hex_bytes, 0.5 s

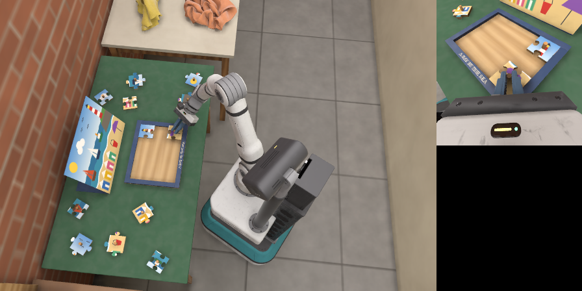R -184 1511 720, -57 64 -52, -68 0 73, 10. Base. Camera 1560, 1 92 39, 100 -1 0

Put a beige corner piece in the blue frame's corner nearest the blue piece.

7957F78697FF81D7FCFFA800800800
